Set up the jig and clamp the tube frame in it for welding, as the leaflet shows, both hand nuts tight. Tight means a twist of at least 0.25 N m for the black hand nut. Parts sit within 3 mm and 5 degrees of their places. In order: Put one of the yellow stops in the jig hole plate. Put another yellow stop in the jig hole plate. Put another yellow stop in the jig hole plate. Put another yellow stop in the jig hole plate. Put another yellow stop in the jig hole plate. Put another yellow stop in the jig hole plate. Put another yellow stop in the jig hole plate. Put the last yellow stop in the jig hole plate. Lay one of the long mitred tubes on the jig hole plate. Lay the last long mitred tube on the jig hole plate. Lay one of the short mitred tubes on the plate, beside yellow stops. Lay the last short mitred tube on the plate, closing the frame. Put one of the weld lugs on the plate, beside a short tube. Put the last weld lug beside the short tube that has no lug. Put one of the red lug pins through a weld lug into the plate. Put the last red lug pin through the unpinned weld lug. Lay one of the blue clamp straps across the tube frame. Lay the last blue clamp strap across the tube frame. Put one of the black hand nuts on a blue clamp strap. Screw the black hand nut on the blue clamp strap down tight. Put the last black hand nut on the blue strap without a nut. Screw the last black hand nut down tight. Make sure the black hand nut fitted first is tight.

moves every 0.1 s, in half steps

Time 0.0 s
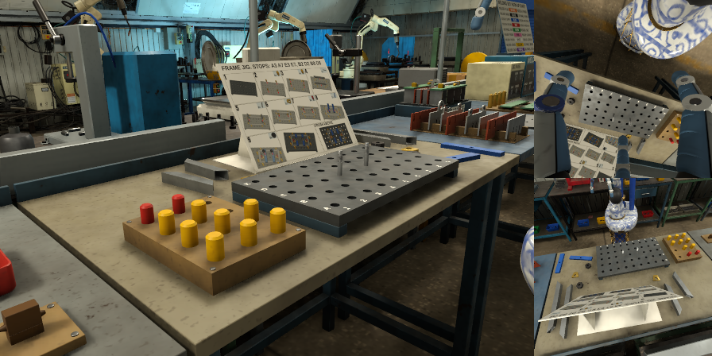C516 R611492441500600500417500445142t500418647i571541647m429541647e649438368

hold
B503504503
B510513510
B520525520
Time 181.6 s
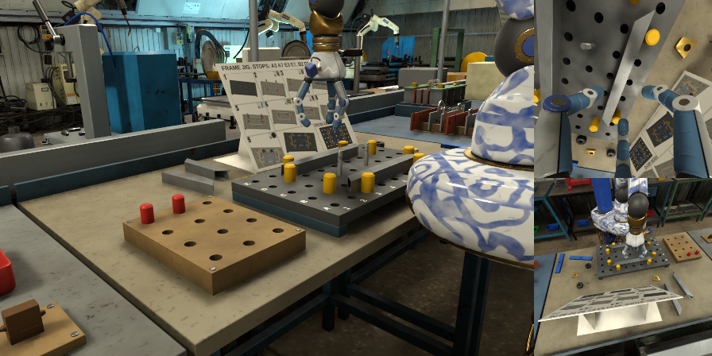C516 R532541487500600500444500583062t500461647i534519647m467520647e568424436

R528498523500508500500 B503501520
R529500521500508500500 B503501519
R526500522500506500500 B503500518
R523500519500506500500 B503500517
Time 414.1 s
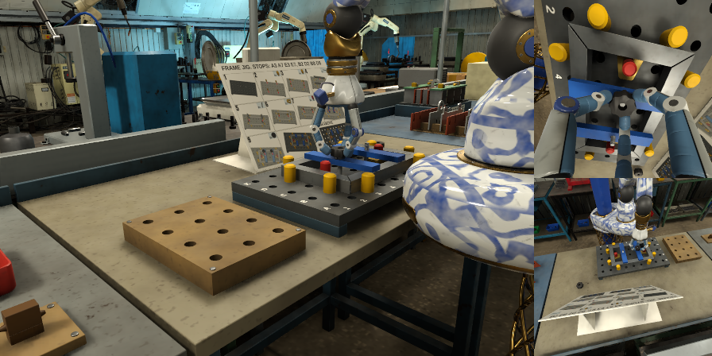C516 R538551463501600500457500590038t500473646i523511646m478516647e566421424

Rt500489501i510509500m489504500
R500500500t500490501i511508500m490504500
Ri507505501m493502500
Rt500497500
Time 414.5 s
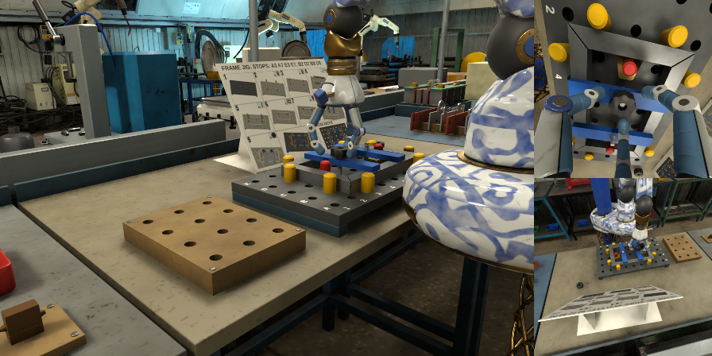C516 R538551463501600500457500590061t500462647i534519647m467520647e566421424

hold
Rt500499500
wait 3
R500498500
R500490500
R501478499
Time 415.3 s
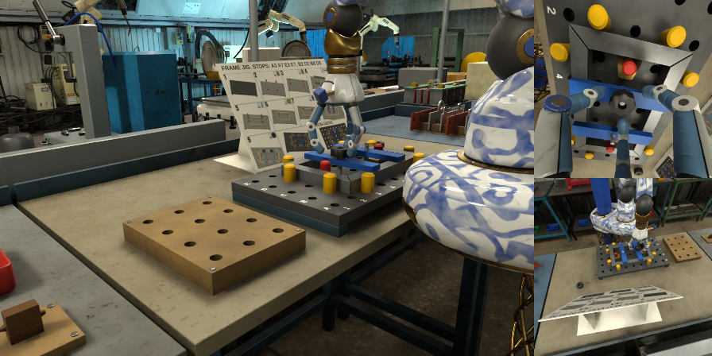C516 R538550463501600500457500590062t500461647i534519647m467520647e567420424

R501464501500498500500
R502456504500496500500
R508464521500488500500
R516482536499478499500
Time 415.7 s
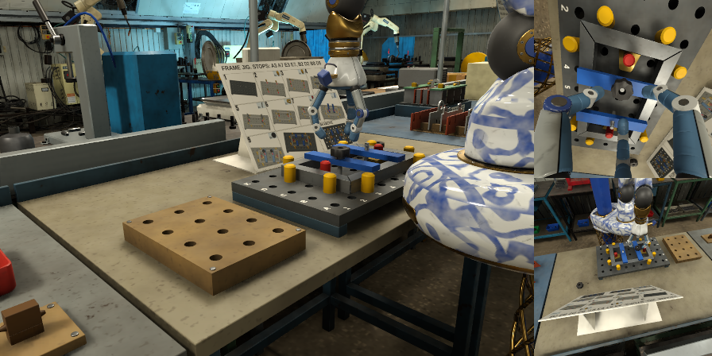C516 R539543466500600501451500587062t500461647i534519647m467520647e573418421

R522496550499470499500
R525502556500466500500
R529502557500464500500
R531500558500464500500
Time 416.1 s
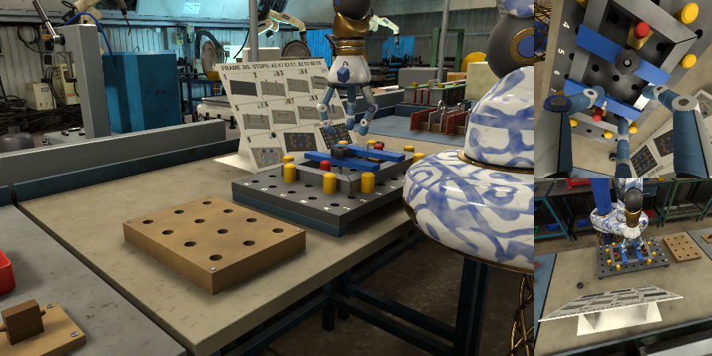C516 R545543478501600500431501573062t500461647i534519647m467520647e572419426

R529500560501464499500
R525500561501462499500
R525502561500462500500
R527502560500464500500
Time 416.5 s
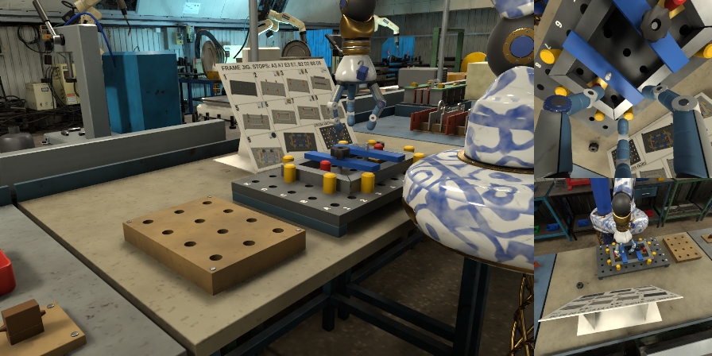C516 R550543491501600499415501552062t500461647i534519647m467520647e571422433

R527502557500464500500
R525502556503464500500
R527502557503464500500
R528502558500464500500
